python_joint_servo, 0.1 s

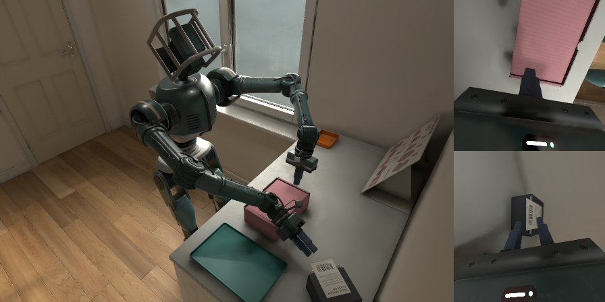R joints 85 16 -123 66 15 -50 23, 720 -140 99, 91 -11 -41, 40 -4 91, 30. L joints 98 24 -109 77 109 -68 -44, 541 83 143, 0 -19 -98, -100 3 -1, 0. Torso joints 454. Base. Camera 905 -724 920, -55 60 -59, 76 65 -4
right.servo_j([1.487, 0.271, -2.142, 1.159, 0.266, -0.871, 0.402])
right.gripper.move(0.030)
left.servo_j([1.715, 0.413, -1.910, 1.342, 1.895, -1.183, -0.763])
left.gripper.move(0.000)
torso.move(0.454)
base.move(0.000, 0.000, 0.000)

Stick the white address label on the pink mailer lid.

right.servo_j([1.456, 0.224, -2.133, 1.054, 0.287, -0.837, 0.384])
left.servo_j([1.714, 0.413, -1.910, 1.340, 1.895, -1.182, -0.765])
